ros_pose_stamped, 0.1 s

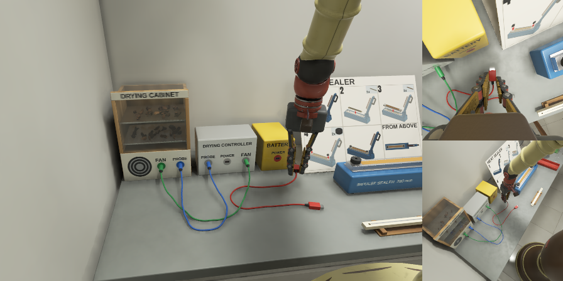R 595 -126 72, 6 -3 -100, -39 -92 0, 16. Base. Camera -5 203 461, 89 -13 -44, -14 -99 0
pose: {position: {x: 0.5948, y: -0.1258, z: 0.0716}, orientation: {x: 0.980, y: -0.197, z: 0.034, w: 0.007}}
gripper: {position: 0.0165}
base: {forward: 0.0000, left: 0.0000, turn_left: 0.000}

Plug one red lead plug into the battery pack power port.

pose: {position: {x: 0.6004, y: -0.1203, z: 0.0690}, orientation: {x: 0.991, y: -0.133, z: 0.034, w: 0.005}}
gripper: {position: 0.0001}
base: {forward: 0.0001, left: 0.0002, turn_left: 0.000}
